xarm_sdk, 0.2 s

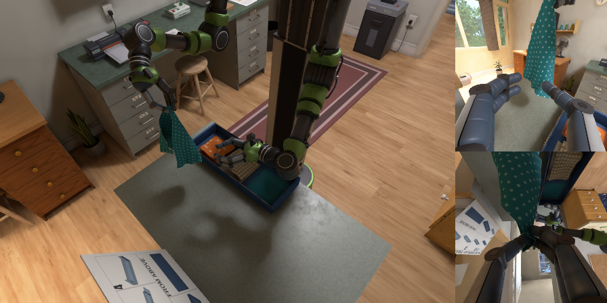R 568 20 388, -12 70 -70, -98 -18 -1, 0, tips 0 -6 146, 12 4 147, -12 4 148. L 500 162 232, 69 -72 -7, -72 -69 -4, 32, tips 0 25 146, 12 -23 147, -12 -24 146. Base. Camera 848 657 950, -39 -51 -77, -74 67 -7
right.set_servo_cartesian([567.8, 20.2, 387.5, -179.1, 45.3, -79.0])
right.set_gripper_position(0)
right.move_thumb(0.0, -6.3, 146.4)
right.move_index(11.5, 3.5, 147.0)
right.move_middle(-11.5, 4.4, 148.1)
left.set_servo_cartesian([499.8, 162.2, 231.5, -152.8, -85.4, -73.2])
left.set_gripper_position(215)
left.move_thumb(0.0, 25.3, 145.6)
left.move_index(11.5, -23.4, 146.7)
left.move_middle(-11.5, -23.9, 146.5)
base.move(0.0, 0.0, 0.0)

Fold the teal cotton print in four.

right.set_servo_cartesian([578.0, 6.0, 384.0, -181.2, 46.3, -91.5])
right.move_thumb(0.0, 4.8, 141.5)
right.move_index(11.5, -4.2, 143.5)
right.move_middle(-11.5, -5.7, 143.7)
left.set_servo_cartesian([493.9, 163.5, 227.9, -158.3, -84.9, -66.2])
left.move_thumb(0.0, 25.7, 145.5)
left.move_index(11.5, -23.7, 146.8)
left.move_middle(-11.5, -24.6, 146.3)
